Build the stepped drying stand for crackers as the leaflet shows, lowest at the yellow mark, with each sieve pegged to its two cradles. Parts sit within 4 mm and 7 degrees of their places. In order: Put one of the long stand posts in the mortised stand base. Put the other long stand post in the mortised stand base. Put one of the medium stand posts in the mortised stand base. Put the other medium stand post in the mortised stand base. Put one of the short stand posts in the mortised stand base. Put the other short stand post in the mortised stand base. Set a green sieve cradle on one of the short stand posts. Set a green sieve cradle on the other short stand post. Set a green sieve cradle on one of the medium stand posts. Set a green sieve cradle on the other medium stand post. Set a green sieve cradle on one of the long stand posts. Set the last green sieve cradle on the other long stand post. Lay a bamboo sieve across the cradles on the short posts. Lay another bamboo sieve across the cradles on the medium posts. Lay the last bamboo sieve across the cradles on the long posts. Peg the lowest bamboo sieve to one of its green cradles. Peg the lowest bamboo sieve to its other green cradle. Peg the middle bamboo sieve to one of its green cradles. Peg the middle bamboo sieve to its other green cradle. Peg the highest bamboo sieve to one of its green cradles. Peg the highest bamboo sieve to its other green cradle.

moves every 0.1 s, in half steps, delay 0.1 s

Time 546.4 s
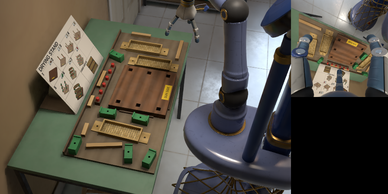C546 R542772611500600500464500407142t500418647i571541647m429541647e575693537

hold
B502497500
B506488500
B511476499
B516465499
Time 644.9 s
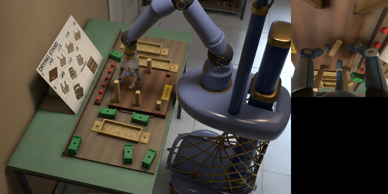C546 R479828589500600500421500561051t500468647i529517646m470517647e532704576

Rm503498499
Rt500506499i494496499m506496499
Rt500501500i500500501m500500501
Rt500504499i495497499m505497499
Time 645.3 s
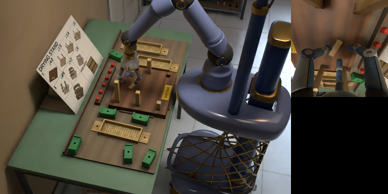C546 R479828589500600500421500561043t500470646i526515646m474515646e532704576

R500502500t500498501i502501501m498501501
R500518500
R502532499
R500536500
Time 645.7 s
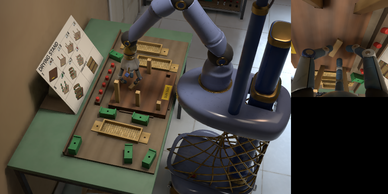C546 R479829589500600500421500561041t500471646i525514646m476514646e531705576

R500532500t500503500i498499500m502499500
R500524500t500509500i493496500m507496500
R501518502t500512500i490494500m510494500
R501510502t500512500i490494500m511494500
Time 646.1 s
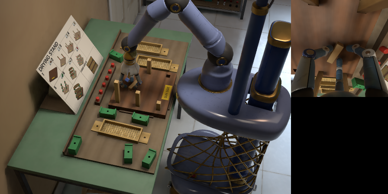C546 R479836589500600500421500561038t500474647i524513647m476513647e527708576

R500502500t500504500i494497500m505497500
Rt500507496i494495496m505495496
R500500500502500499500t500513492i488490491m511490491
Rt500518490i485487489m516488489
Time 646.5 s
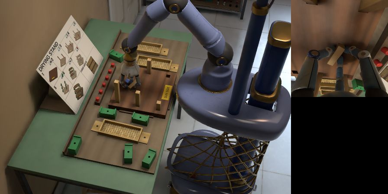C546 R479838589500600500421500561024t500479648i516511647m484511647e526709577

Ri490488492m511489492
Rt500520491i494488495m507488495
Rt500518492i491490494m509490494
hold
hold
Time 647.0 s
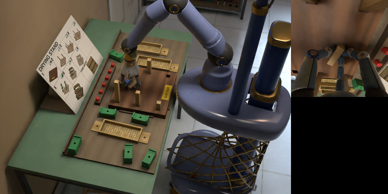C546 R479838589501600500421500561014t500479647i507510642m493510642e526709576

R500476500497500500500
R504450502493498500500
R510440507482494506500
R518440512470490506500
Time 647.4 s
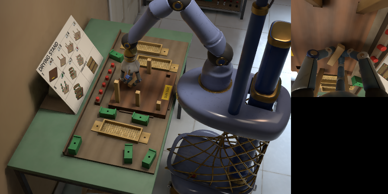C546 R480831589500600496420502560013t500479647i507510642m494510642e529706577

R527444518466488507500
R537452521464488508500
R546460524464488508500
R550466526464488508500
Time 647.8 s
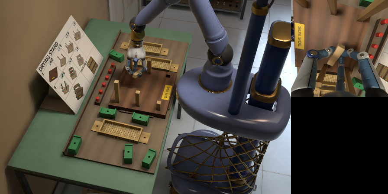C546 R487819592495596472415510551013t500479647i507510642m494510642e541700588

R553472526464488511500
R554476528464488511500
R557480528465488513500
R558484530465490513500
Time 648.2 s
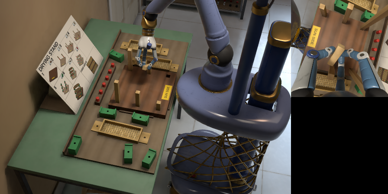C546 R498813597490584447410515540013t500479647i507510642m494510642e549699597

R558490530465490513500
R558496530465490513500
R558504530465492513500
R557512528466492514500
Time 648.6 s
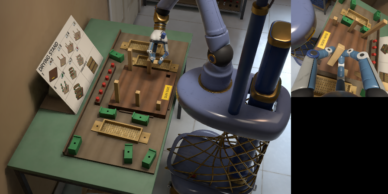C546 R511810603486567427406513530013t500479647i507510642m494510642e551702609

R552526525467492516500
R545542522467492516500
R534554517466494514500
R523560511467496516500i493489494m507489494
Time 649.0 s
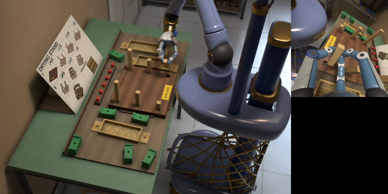C546 R522817607484544412403508522013t500479647i507510642m494510642e551714627

R513556505473496514500
R506544501481496511500
R500524500
R500508500498500501500
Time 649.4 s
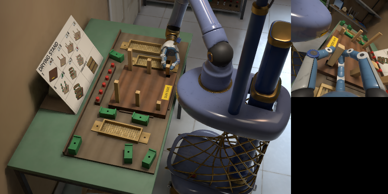C546 R524827608483525405402502518013t500479647i507510642m494510642e550734643

hold
hold
hold
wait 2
R500500497499500498500
